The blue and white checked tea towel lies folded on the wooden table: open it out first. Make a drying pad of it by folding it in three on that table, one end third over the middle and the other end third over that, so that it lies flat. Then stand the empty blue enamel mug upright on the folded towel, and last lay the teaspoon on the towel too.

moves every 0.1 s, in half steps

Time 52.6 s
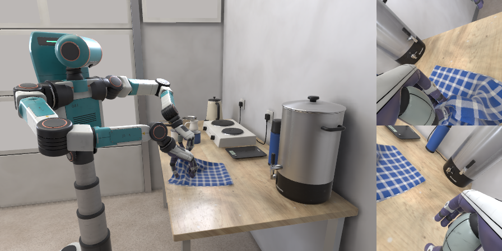C516 R493610468500600500597500525040t515520622i521575623m504575623r488576620l473577607e396555425 L496616538500600501418500557000t516462622i522447621m504447623r488453620l473450606e458545630

R479478452500508500500 L518492462500536500500
R479478452500508500500e474480474 L518492462500536500500
R481476452501506502500 L518492462497536499500
R483476455501506502500 L518496462497536499500e518512477
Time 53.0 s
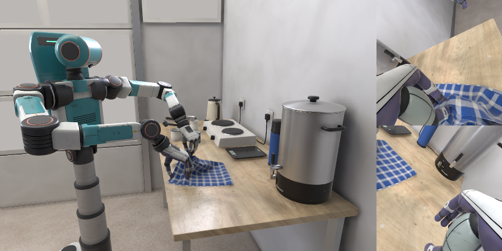C516 R489605457500600500598500520040t515520622i521575623m504575623r488576620l473577607e390551419 L501614529500600500436500577000t516462622i522447621m504447623r488453620l473450606e461549626

R483480461498508501500 L519500463500536500500e522512471
R488484468498508501500 L521504463500536500500
R493486475500508500500 L523510462500536500500
R498486486500510500500 L524516461500536500500
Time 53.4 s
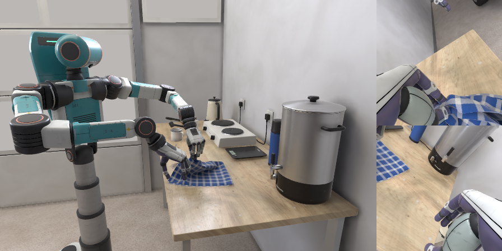C516 R487602450500600500599500514040t515520622i521575623m504575623r488576620l473577607e386549416 L506616521500600500459500591000t516462622i522447621m504447623r488453620l473450606e466553618

R499488492500510500500 L525520463499534498500
R500490491500510500500 L527520462499534498500
R502492488500510500500 L526522460500536500500
R502490488500508500500 L526522458499536498500
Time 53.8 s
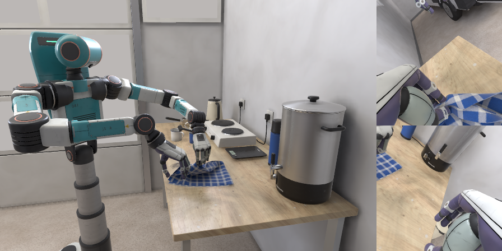C516 R487599448500600500600500506040t515520622i521575623m504575623r488576620l473577607e386548416 L511620513499600500485500599000t516462622i522447621m504447623r488453620l473450606e471559607

R500490491500508500500 L526520460499534498500
R499490492500510500500 L525522463501534497500
R499492494500510500500 L524528465501534497500
R501492497500508500500 L520532472500530500500
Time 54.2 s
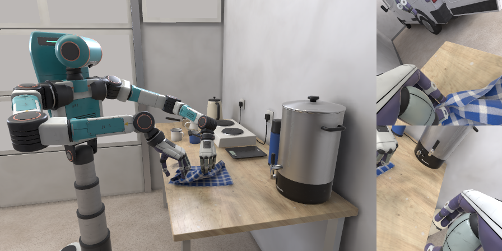C516 R487598446500600500600500499040t515520622i521575623m504575623r488576620l473577607e386547415 L517626504500600500511500599000t516462622i522447621m504447623r488453620l473450606e476565592

R500492500500506500500 L517536475500524500500
R500494500500506500500 L516540478499522498500
R499496498500508500500 L515542478499522498500
R500496500500508500500 L513544479502520499500
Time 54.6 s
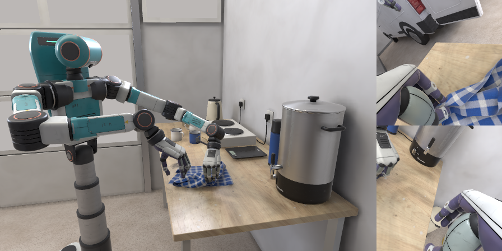C516 R487596445500600500600500494040t515520622i521575623m504575623r488576620l473577607e386547415 L521635499500600499529501596000t516462622i522447620m504447623r488453620l473450606e477570577

R500494500500508500500 L513544479502520499500
L510528487499514498500
R498498501 L502510495
hold
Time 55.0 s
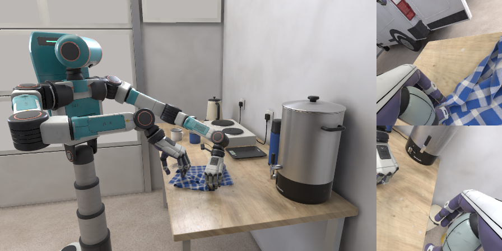C516 R488596445500600500600500490040t515520622i521575623m504575623r488576620l473577607e387546416 L523641496500600499538501592000t516462622i522447620m504447623r488453620l473450606e476572566

hold
hold
hold
hold
R498500501
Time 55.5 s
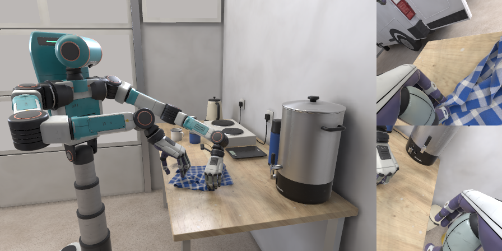C516 R487596445500600500600500490040t515520622i521575623m504575623r488576620l473577607e387546416 L523641496500600499538500592000t516462622i522447620m504447623r488453620l473450606e476572567

hold
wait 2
Lt504468482i498519491m500509496r500498500l499499500
Lt501483491i499506497m500499498r499491501l498493502
L500498500t499506498i500487502m500487500r499481501l498481502
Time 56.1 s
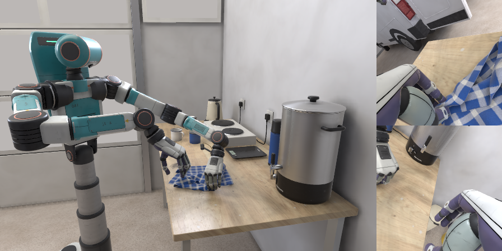C516 R487596445500600500600500490040t515520622i521575623m504575623r488576620l473577607e386546415 L523641496500600500538500592001t516461622i521446621m503445623r487447620l471446607e476572567

Lt499518500i500479502m501476501r499476500l500478501
Lt500522501i499479502m501480500r501483499
Lt500515501i500488501m500490500l501492499
Lt500505500i500497500r501496499l501494499
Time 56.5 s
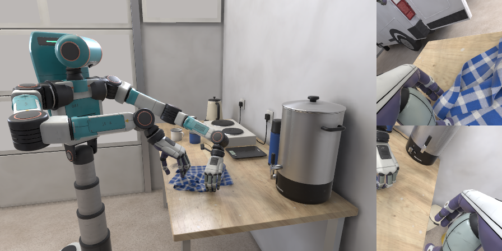C516 R487596445500600500600500490040t515520622i521575623m504575623r488576620l473577607e386546415 L523641496500600499538500592042t515481622i521424623m504424623r488427620l472426608e476572567

hold
hold
hold
L498498501
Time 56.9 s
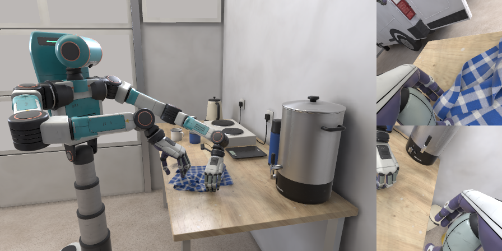C516 R488596445500600500600500490040t515520622i521575623m504575623r488576620l473577607e387546415 L523641496500600499538500592041t515480622i521425623m504424623r488425619l472422607e476572567

L499496503
hold
L500498500
R503500501 L502488499501500502500
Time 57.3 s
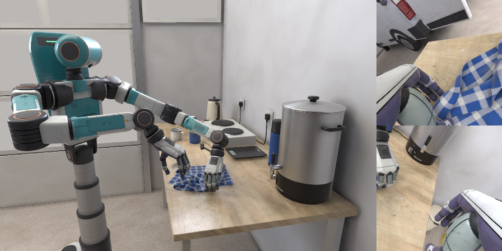C516 R487596445500600500600500490040t515520622i521575623m504575623r488576620l473577607e386546416 L523640496500600500538500592041t515480622i521425623m504424623r488425619l472422607e476572567

L503462497
L503440497500498500500e513472520
L501432506500494500500e514468537
L500430520500488500500
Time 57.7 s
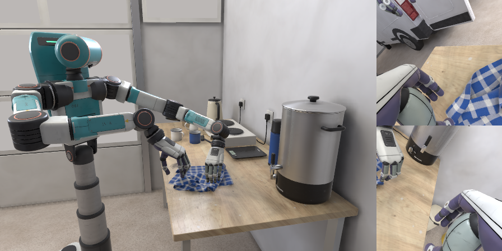C516 R487596445500600500600500490040t515520622i521575623m504575623r488576620l473577607e386547416 L524628497500600500535500594041t515480622i521425623m504424623r488425619l472422607e478567571

L497424534500478500500
L495434539500474500500
L497464523498484501500
hold
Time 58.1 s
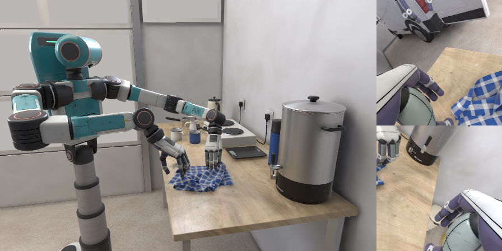C516 R487596446500600500600500490040t515520622i521575623m504575623r488576620l473577607e386547415 L523617503500600499522501598041t515480622i521425623m504424623r488425619l472422607e478562585

hold
L500500500
R502502506500496500500 L493498514500496500500t500502500i500497500m500498500r500497500l500498500
R510510518500484500500 L481496546500486500500
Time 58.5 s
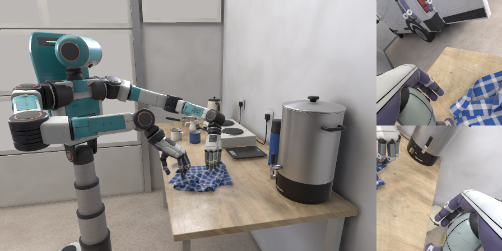C516 R488597446500600500600500493040t515520622i521575623m504575623r488576620l473577607e387547416 L522617504500600500519500598043t515481622i521424623m504423623r488423619l472422607e478562587

R515516529500476500500 L468496573500478500500i500498500
R517516534500472500500 L464496583500476500500
R517518534500472500500 L463496581500476500500e466464598
R518520531499472498500 L464496579500474500500
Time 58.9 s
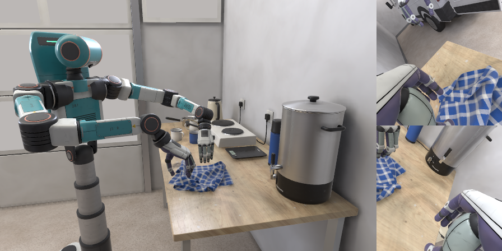C516 R492601453499600500599501514040t515520622i521575623m504575623r488576620l473577607e391549419 L515616522501600500500500600045t515482622i521423623m504422623r488422619l472421607e471557608

R518520531499472498500 L464498579501474502500
R517520534500472500500 L464500579499476503500
R520520535499472498500e527506521 L465502574498476501500
R522522536494472496500 L466508567500474500500
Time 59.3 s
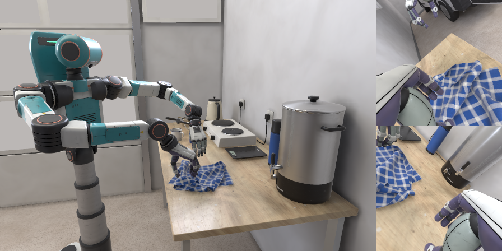C516 R496606461501600499594500535040t515520622i521575623m504575623r488576620l473577607e396551423 L507617539501600499481501598045t515482622i521423623m504422623r488422619l472421607e461547626

R524524535491472495500 L467514560501472502500
R524528540491472495500 L468518557501472502500
R526528541491472493500 L468518557500472500500
R526526541491472493500 L467520556500472500500
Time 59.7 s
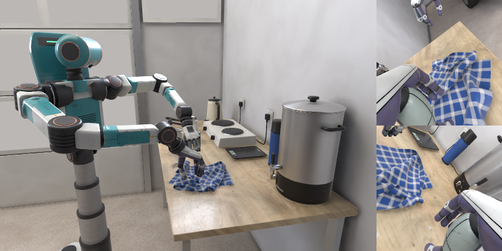C516 R502612469506600492584500555040t515520622i521575623m504575623r488576620l473577607e403555431 L499621551501600500460501592045t515482622i521423623m504422623r488422619l472421607e453538635

R526526539491472493500 L467520556500472500500
R526526539491472493500 L467520556501472502500
R521524534491476495500 L472514545501476502500
R510512518496488495500 L484508522
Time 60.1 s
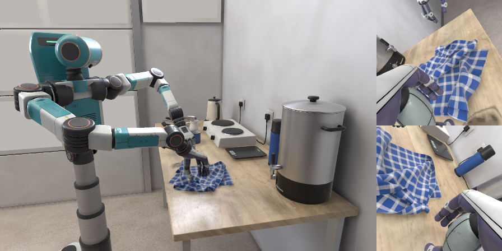C516 R507617477511599487572501570040t515520622i521575623m504575623r488576620l473577607e409559440 L493624562500600500444500583045t515482622i521423623m504422623r488422619l472421607e447530639

R503502503 L496502506
hold
hold
hold
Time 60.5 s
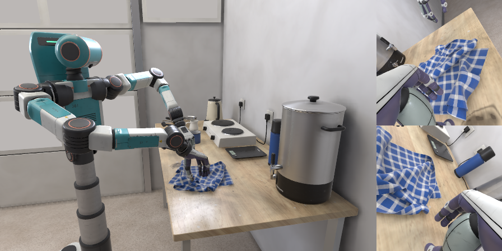C516 R507617477512598488572500570040t515520622i521575623m504575623r488576620l473577607e409559440 L493625562500600500444500583045t515482622i521423623m504422623r488422619l472421607e446529639

hold
hold
R498498501
hold
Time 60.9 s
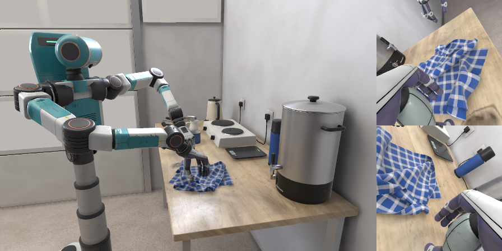C516 R507617477512598488572500570040t515520622i521575623m504575623r488576620l473577607e409559440 L493625562500600500444500583045t515482622i521423623m504422623r488422619l472421607e447529639

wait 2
Li500499500
Lt500505501i499494500m500507498r500503500
Lt500514502i497485499m501521490r500516495l501509501
Lt500519501i495479497m502534476r501534482l505529494
